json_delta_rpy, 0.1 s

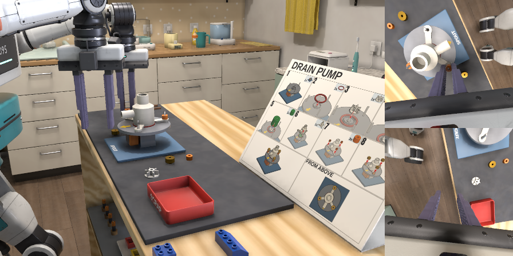R 441 -264 158, 0 0 -100, 100 0 0, 44. L 474 0 116, 0 0 -100, -100 0 0, 15. Camera 613 -1081 416, 4 95 -32, 100 -4 0

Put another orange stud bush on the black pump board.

{"left": {"position": {"x": -0.8, "y": 1.6, "z": 8.1}, "grip": 0.09}}
